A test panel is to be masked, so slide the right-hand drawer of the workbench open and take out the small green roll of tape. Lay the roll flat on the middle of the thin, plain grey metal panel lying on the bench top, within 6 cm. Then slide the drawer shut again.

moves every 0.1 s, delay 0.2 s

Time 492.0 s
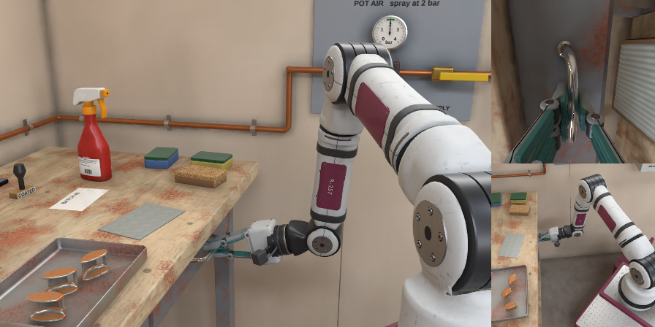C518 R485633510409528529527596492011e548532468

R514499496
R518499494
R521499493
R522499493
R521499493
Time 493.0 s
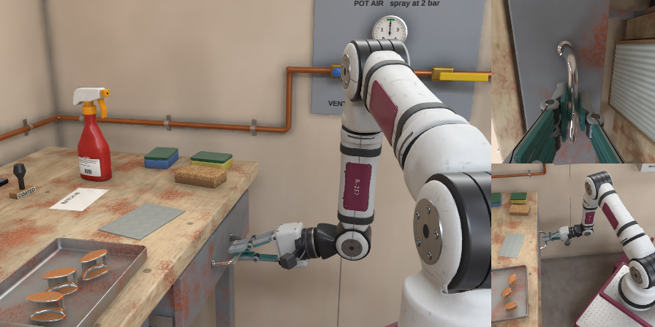C518 R501633506409528529527596492010e557531469

R520499493
R520499493
R520499492
R520499492
R520499492
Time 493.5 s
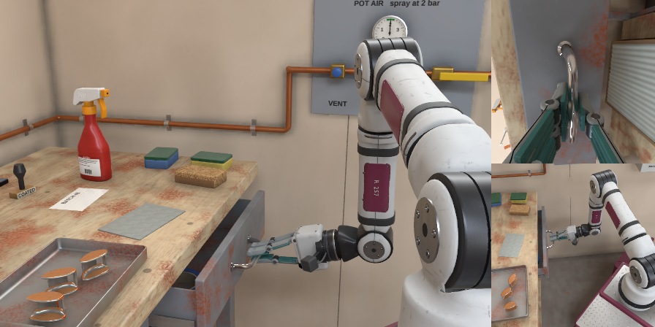C518 R509633504409528529527596492010e561530469

R519499492
R519499492
R520499492
R520499492
R520499491
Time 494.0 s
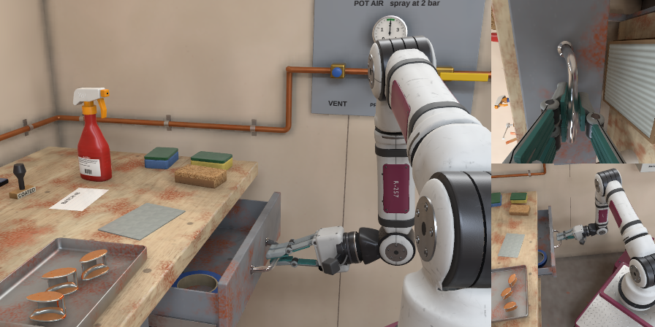C518 R520633500409528529527596492010e567530468

R519499492
R519499492
R520499491
R520499491
R518499491
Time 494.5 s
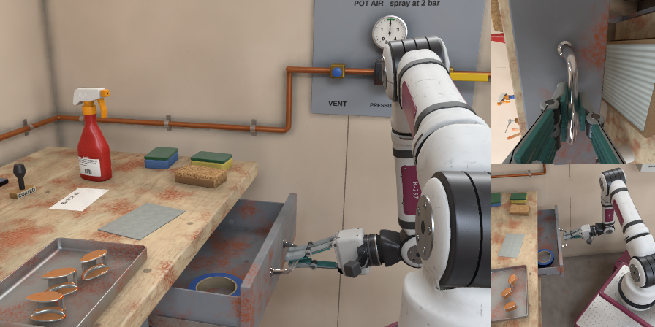C518 R530633498409528529527596492010e573530468

R518499491
R515499492
R512499493499499500500
R509499494
R506499495
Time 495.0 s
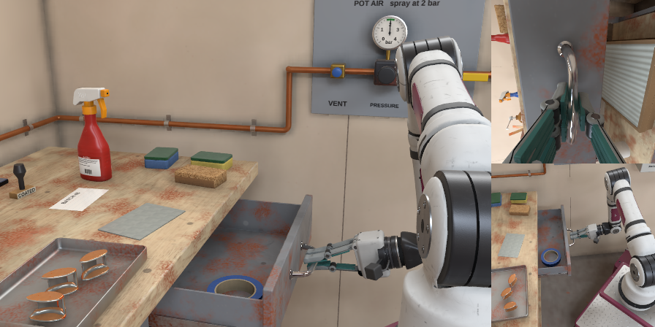C518 R538633496409528529527596492010e577531468

R503499496
R502499496
hold
hold
hold
